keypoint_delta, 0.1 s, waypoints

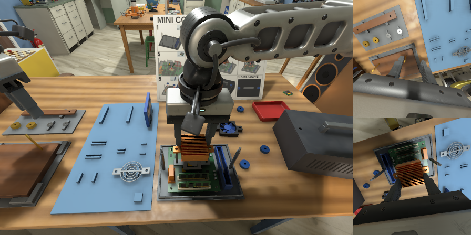R 37 271 206, 0 100 -2, -100 0 -2, 56. L -334 223 257, 0 100 -1, 87 0 -49, 44. Base. Head -6 45. Camera 371, 0 70 71, 100 0 0

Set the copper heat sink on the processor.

R501499501488500498509500499 L500500500501501500501501500 E499500
